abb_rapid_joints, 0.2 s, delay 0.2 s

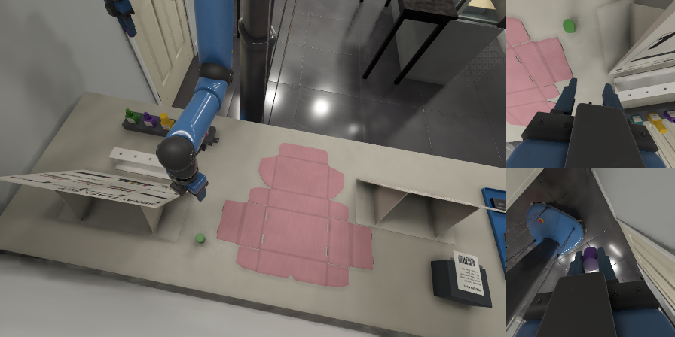R joints 4 -11 122 -1 -111 -41, 357 -235 184, 0 -1 -100, 61 -80 1, 28. L joints 60 3 105 0 -108 -24, 264 538 168, 0 0 -100, 60 -80 1, 50. Torso joints 845. Base. Camera 214 814 827, -19 -40 -90, -94 33 6
T_ROB_R: MoveAbsJ [3.7,-10.8,122.1,-0.5,-111.4,-41.2], vmax, fine, tool0;
T_ROB_R: g_MoveTo 27.8;
T_ROB_L: MoveAbsJ [60.4,3.3,104.7,0.3,-108.1,-23.6], vmax, fine, tool0;
T_ROB_L: g_MoveTo 50.1;
Set_torso [845.0];
Set_base [0.0,0.0,0.0];

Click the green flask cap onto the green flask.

T_ROB_R: MoveAbsJ [-20.3,-7.7,117.0,0.2,-109.3,-17.0], vmax, fine, tool0;
T_ROB_R: g_MoveTo 18.7;
T_ROB_L: MoveAbsJ [63.8,17.4,79.6,0.1,-97.1,-19.9], vmax, fine, tool0;
